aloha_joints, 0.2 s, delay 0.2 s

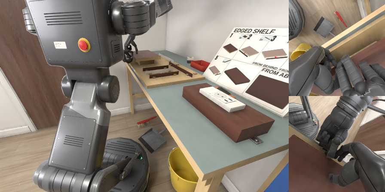R joints 107 14 -116 72 -52 68 106, 507 -49 938, 17 -30 -94, -46 82 -34, 43, tips 15 18 125, 24 76 125, 6 76 125, -10 40 66, -21 39 60. L joints 79 28 -95 113 44 -53 -136, 476 -60 919, 60 -77 -20, 7 -19 98, 7, tips 18 -31 107, 18 -61 109, 6 -44 67, -10 -41 59, -22 -41 53. Torso joints 287. Base. Camera -518 -374 1147, 85 20 -49, 21 -98 -3
[1.378, 0.488, -1.658, 1.970, 0.765, -0.927, -2.376, 0.07, 0.018, -0.031, 0.107, 0.018, -0.061, 0.109, 0.006, -0.044, 0.067, -0.010, -0.041, 0.059, -0.022, -0.041, 0.053, 1.866, 0.251, -2.033, 1.259, -0.906, 1.180, 1.855, 0.45, 0.015, 0.018, 0.125, 0.024, 0.076, 0.125, 0.006, 0.076, 0.125, -0.010, 0.040, 0.066, -0.021, 0.039, 0.060, 0.287, 0.000, 0.000, 0.000]

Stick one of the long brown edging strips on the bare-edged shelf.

[1.379, 0.488, -1.658, 1.970, 0.765, -0.928, -2.376, 0.00, 0.018, -0.033, 0.105, 0.019, -0.055, 0.106, 0.006, -0.044, 0.067, -0.010, -0.041, 0.059, -0.021, -0.041, 0.054, 1.867, 0.251, -2.031, 1.254, -0.903, 1.187, 1.852, 0.45, 0.015, 0.018, 0.125, 0.024, 0.076, 0.125, 0.006, 0.076, 0.125, -0.010, 0.040, 0.066, -0.021, 0.039, 0.060, 0.287, 0.000, 0.000, 0.000]
